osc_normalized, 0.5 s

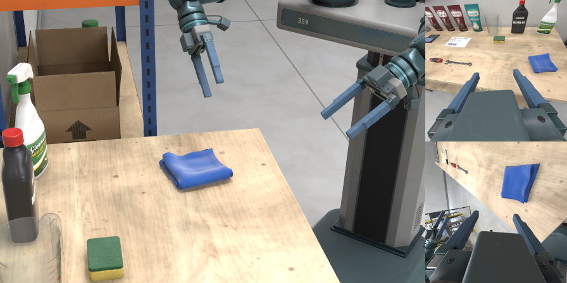R 638 -191 1087, 37 60 -71, -37 -60 -71, 80. L 711 163 1130, 73 -44 -53, -52 -85 0, 80. Camera 1898 641 1786, -73 -48 -49, -56 83 2

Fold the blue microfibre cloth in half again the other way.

done
